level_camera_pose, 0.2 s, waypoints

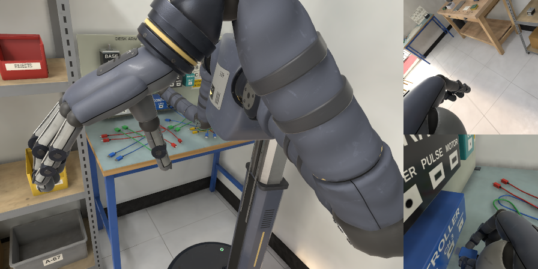R -133 592 1488, -30 80 52, 87 1 49, 3, tips 16 35 124, 15 61 125, 7 45 62, -10 44 55, -22 42 50. L -86 174 248, 0 100 0, 97 0 22, 96, tips 15 12 123, 21 -106 124, 4 -106 125, -13 -107 122, -28 -104 102. Base. Camera 666, 4 46 89, 100 -9 0
R467648622470580552587501549003t500500500i500500500m500500500r500500500l500500500 L479544312500600500597500522096t500500500i500500500m500500500r500500500l500500500 B500500500

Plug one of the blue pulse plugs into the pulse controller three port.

R465648623471581551589502546000t503520493i504480492r500500501l500500501 L478544312
